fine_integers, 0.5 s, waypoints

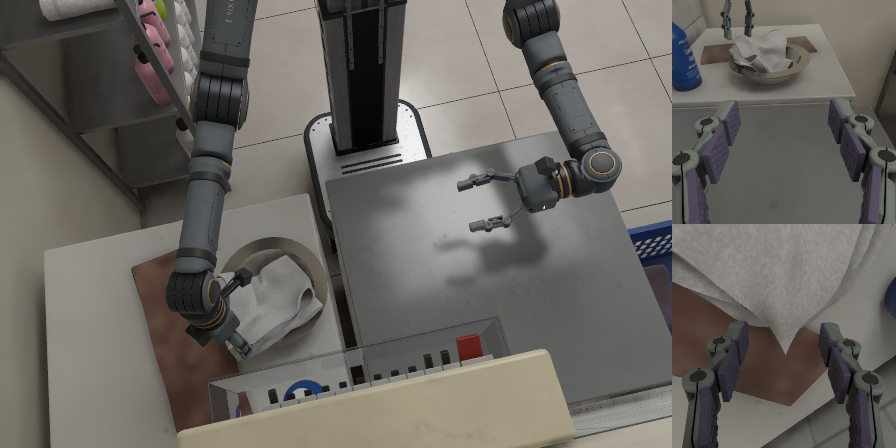R 639 -417 102, 18 2 -98, 73 67 15, 56. L 509 68 190, -1 -98 -17, -100 1 -1, 70. Camera 867 -202 1196, -35 2 -94, 21 98 -6
63868,-41735,10177,12097,27219,1457,5622,50908,6786,18957,13214,-13534,11221,6985

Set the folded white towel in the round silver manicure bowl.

63291,-42414,15232,15328,26742,3781,7846,50913,6795,18949,13215,-13535,11221,6986
